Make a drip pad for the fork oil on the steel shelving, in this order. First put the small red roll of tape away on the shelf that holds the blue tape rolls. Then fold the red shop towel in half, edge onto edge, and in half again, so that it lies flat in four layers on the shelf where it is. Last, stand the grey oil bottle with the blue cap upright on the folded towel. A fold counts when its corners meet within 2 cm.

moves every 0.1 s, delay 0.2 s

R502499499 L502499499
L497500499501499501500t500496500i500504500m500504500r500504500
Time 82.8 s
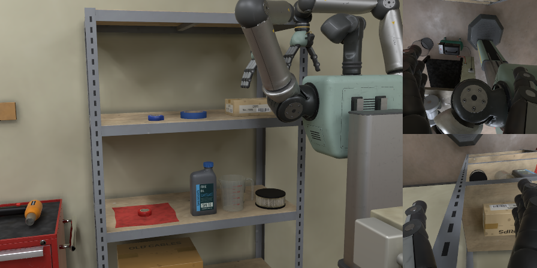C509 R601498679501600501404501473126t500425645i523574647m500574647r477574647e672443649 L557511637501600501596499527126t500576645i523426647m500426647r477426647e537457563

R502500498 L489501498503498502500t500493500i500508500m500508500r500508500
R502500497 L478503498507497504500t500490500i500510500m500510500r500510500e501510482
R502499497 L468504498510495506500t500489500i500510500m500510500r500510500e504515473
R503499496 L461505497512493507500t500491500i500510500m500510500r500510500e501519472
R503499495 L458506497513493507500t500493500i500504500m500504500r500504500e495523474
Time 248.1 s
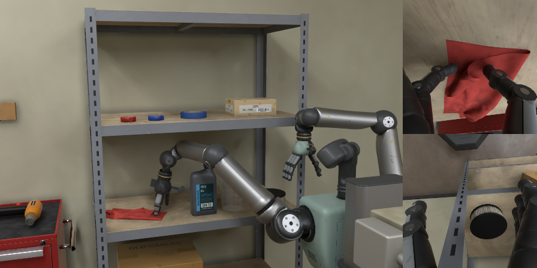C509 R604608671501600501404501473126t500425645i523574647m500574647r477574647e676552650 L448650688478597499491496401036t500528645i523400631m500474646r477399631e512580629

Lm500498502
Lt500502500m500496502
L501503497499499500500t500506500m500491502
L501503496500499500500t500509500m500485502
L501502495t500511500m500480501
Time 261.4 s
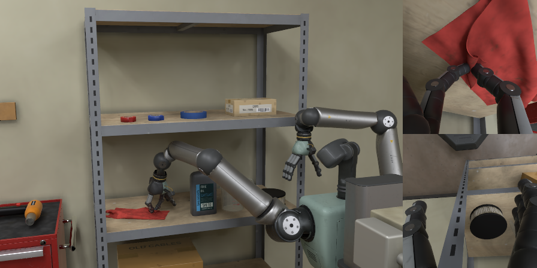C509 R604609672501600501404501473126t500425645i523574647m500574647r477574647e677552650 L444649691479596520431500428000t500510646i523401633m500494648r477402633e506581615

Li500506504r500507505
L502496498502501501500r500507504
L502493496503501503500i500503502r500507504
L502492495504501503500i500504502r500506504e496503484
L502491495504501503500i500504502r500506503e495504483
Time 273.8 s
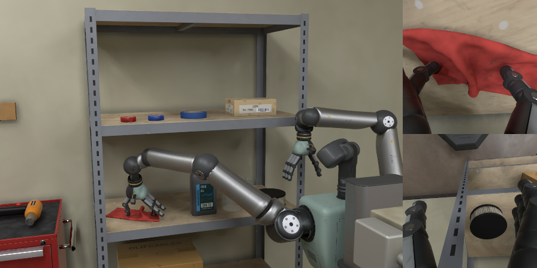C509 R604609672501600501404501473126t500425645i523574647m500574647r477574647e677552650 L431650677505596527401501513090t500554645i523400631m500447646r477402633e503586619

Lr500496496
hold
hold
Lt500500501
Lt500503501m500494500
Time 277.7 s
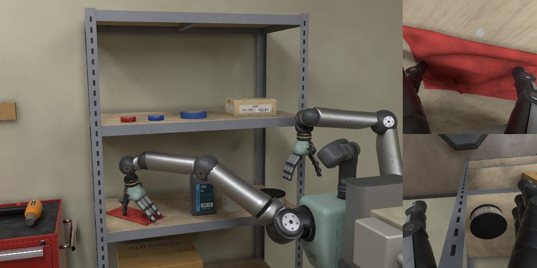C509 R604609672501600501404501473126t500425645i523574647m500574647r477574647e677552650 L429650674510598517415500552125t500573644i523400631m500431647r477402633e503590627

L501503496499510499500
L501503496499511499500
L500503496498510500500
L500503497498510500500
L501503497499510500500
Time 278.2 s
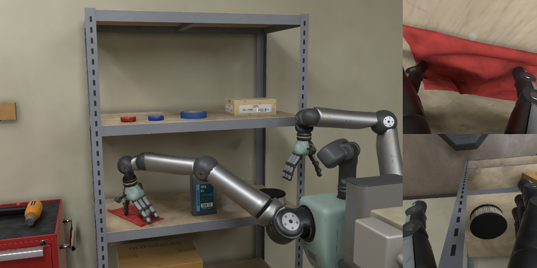C509 R604608671501600501404501473126t500425645i523574647m500574647r477574647e677552650 L428650672512598513426500567125t500574644i523400631m500431647r477402633e503591628

L501503496499510500500
L501503496498510500500
L500503496498510500500
L500503496499511500500
L501503496499510500500
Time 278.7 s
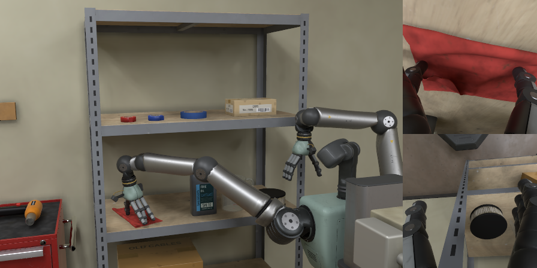C509 R604608671501600501404501473126t500425645i523574647m500574647r477574647e677552650 L427650671512599509440500580125t500574644i523400631m500431647r477402633e503592630

L501503496499510500500
L501503496499510500500
L500503496499510500500
L500503496499509500500
L501503496499507500500
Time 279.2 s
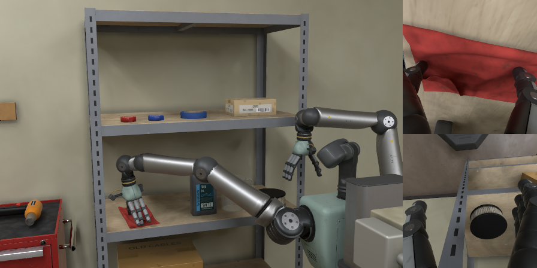C509 R604608672501600501404501473126t500425645i523574647m500574647r477574647e677552650 L427650669512599506454500589125t500574644i523400631m500431647r477402633e503592630

hold
hold
hold
hold
L501496499501500500500
L500489500503499501500
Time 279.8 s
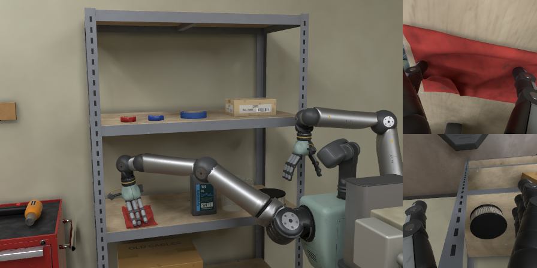C509 R604608672501600501404501473126t500425645i523574647m500574647r477574647e677552650 L426650669511599504463500593125t500574644i523400631m500431647r477402633e503592630

L498486503504496503500
L495486506504493505500
L494489509504492506500t500499500
L493491510504492506500
L492491509504491506500
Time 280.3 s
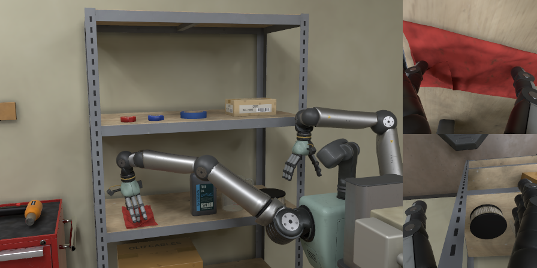C509 R604608672501600501404501473126t500425645i523574647m500574647r477574647e677552650 L424645672504599511455492589123t500571645i523400631m500431647r477402633e504589628

L492490509504491506500
L493490509504492507500
L493491508503492506500
L493492507504492506500
L493495505504492506500
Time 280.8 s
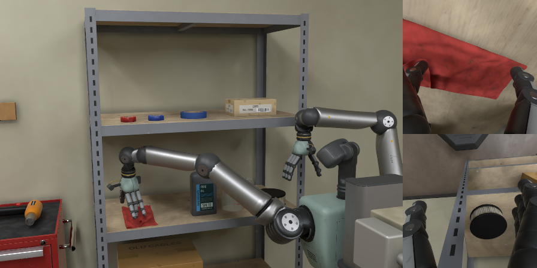C509 R604608672501600501404501473126t500425645i523574647m500574647r477574647e677552650 L418640677491598518443480579122t500571645i523400631m500431647r477402633e505587628

L494496503504493506500
L495497503504493506500
L495498502504493505500
L495498502504493505500
L495498502504494505500
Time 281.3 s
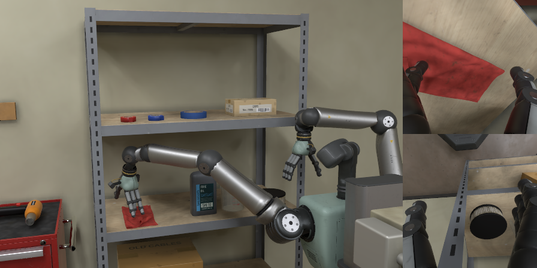C509 R604608672501600501404501473126t500425645i523574647m500574647r477574647e677552650 L414639680478595524435468569122t500571645i523400631m500431647r477402633e507584625

L496498501503495504500
hold
hold
hold
L499499498500497501500
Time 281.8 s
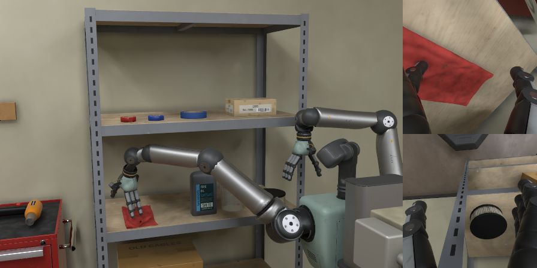C509 R604608672501600501404501473126t500425645i523574647m500574647r477574647e677552650 L411638681471592526432461562122t500571645i523400631m500431647r477402633e507582623

L497500496500495501500
L496501494499494501500
L495501493499493501500
L495501494500493501500
L495501494500492501500
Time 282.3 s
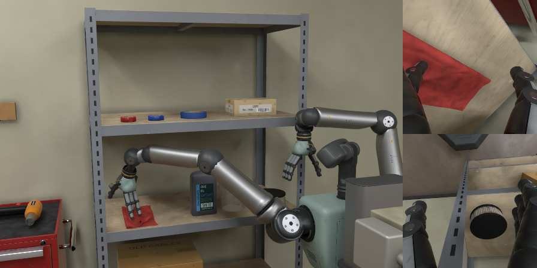C509 R604609672501600501404501473126t500425645i523574647m500574647r477574647e677552650 L409639679468592523427461556122t500571645i523400631m500431647r477402633e507583624

L496501494499492501500
L496501494499493501500
L499503493500494501500
L503504492500495501500
L509503492e501496493
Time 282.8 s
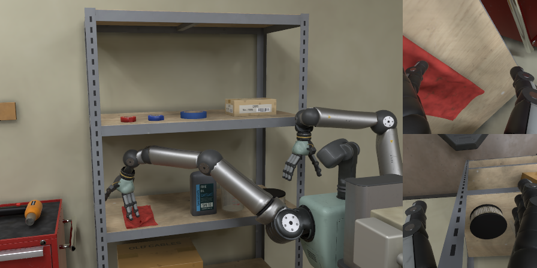C509 R604609672501600501404501473126t500425645i523574647m500574647r477574647e677552650 L406641675464592517421460546122t500571645i523400631m500431647r477402633e507584625

L514501493
L516499494
L516498495
L517499495
L516498495e502495488
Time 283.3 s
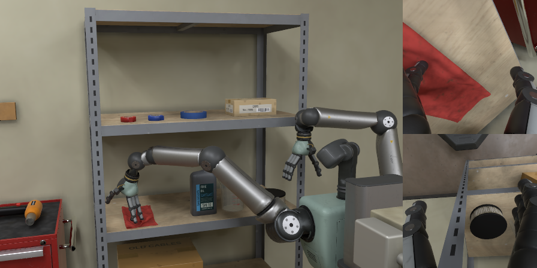C509 R604608672501600501404501473126t500425645i523574647m500574647r477574647e677552650 L412642672463591517420459544122t500571645i523400631m500431647r477402633e510578619

L516498495e499498486
L516499494e499498486
L516499494e499498486
L516498495e498500486
L516498495e497501486
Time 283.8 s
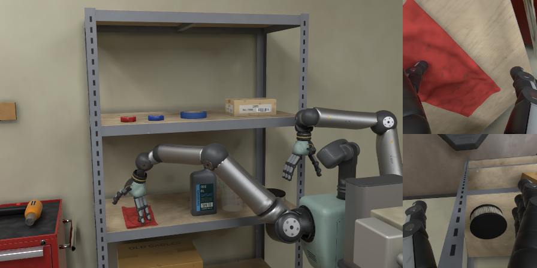C509 R604608672501600501404501473126t500425645i523574647m500574647r477574647e676553650 L420642669463591517420459544122t500571645i523400631m500431647r477402633e511576610

L516498494e497502485
L516498494e497502485
L516498495e496504486
L515499495e495505486
L515499495e496505486
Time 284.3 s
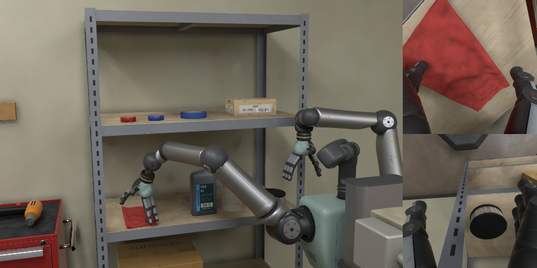C509 R604608672501600501404501473126t500425645i523574647m500574647r477574647e677552650 L427642667463591517420459544122t500571645i523400631m500431647r477402633e510576602

L515498494e499503487
L516498494
L517498494
L515498495500500501500
L514493495502501502500
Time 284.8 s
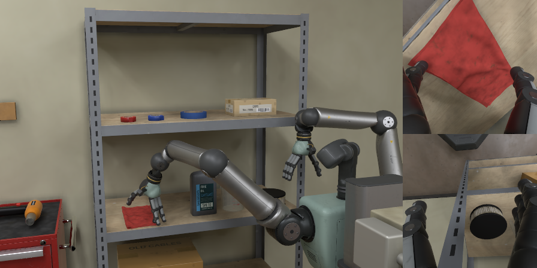C509 R604608672501600501404501473126t500425645i523574647m500574647r477574647e676553650 L435642664463591517420460544122t500571645i523400631m500431647r477402633e509577593

L513487495504501503500
L511484494505501504500
L509486495504500503500
L505491498502500502500
hold
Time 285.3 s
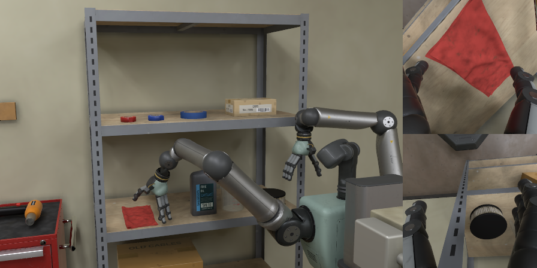C509 R604608671501600501404501473126t500425645i523574647m500574647r477574647e676553650 L442637661458588523422452542122t500571645i523400631m500431647r477402633e512577581

hold
hold
L495498502501500501500
L488497506502500503500
L480498511502500505500
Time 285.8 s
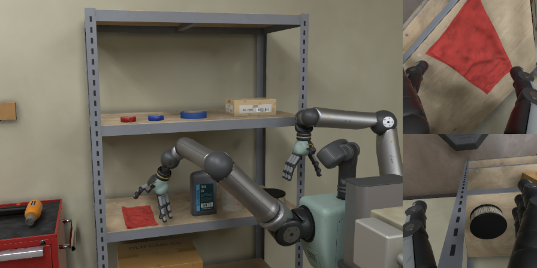C509 R604609672501600501404501473126t500425645i523574647m500574647r477574647e676553650 L442636662458587523423452542122t500571645i523400631m500431647r477402633e512577581

L473498514502499506500
L471498515502499506500
L471498514502500506500
L473499512
L475500510
